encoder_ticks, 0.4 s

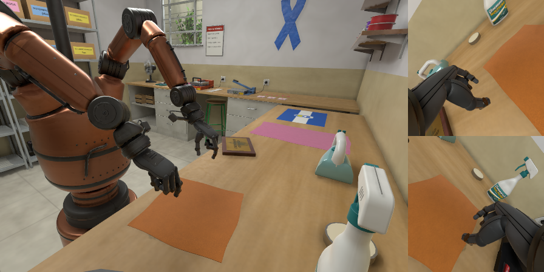R joints 15 62 18 78 110 -15 -140, 647 -134 953, -3 12 -99, 99 17 -1, 26, tips 13 13 104, 13 66 105, 5 37 62, -8 34 56. L joints -24 63 -29 90 3 -4 19, 617 92 950, 2 -13 -99, -99 -17 1, 26, tips 12 -13 104, 13 -66 105, 5 -37 62, -9 -34 56. Torso joints 229. Camera 932 -417 1246, -50 79 -36, 84 54 2
2223,2750,2255,2937,3295,1878,455,26,13,13,104,13,66,105,5,37,62,-8,34,56,1779,2768,1714,3073,2086,2007,2268,26,12,-13,104,13,-66,105,5,-37,62,-9,-34,56,229

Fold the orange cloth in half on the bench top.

2304,2927,2381,2744,3322,1829,252,27,13,12,104,13,66,105,5,37,62,-8,34,55,1762,2938,1691,2910,2151,2029,2318,26,12,-12,104,13,-66,105,5,-37,62,-9,-34,56,229
